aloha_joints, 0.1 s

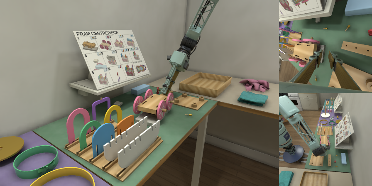R joints 29 57 90 43 53 -67, 828 -227 87, 12 56 -82, 13 -83 -55, 30. Torso joints 192. Base. Camera 302 731 462, 57 -75 -34, -80 -61 0
[0.504, 0.999, 1.567, 0.758, 0.931, -1.173, 0.17, 0.192, 0.000, 0.000, 0.000]

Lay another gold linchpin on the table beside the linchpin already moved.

[0.521, 1.026, 1.558, 0.887, 0.938, -1.493, 0.17, 0.192, 0.000, 0.000, 0.000]
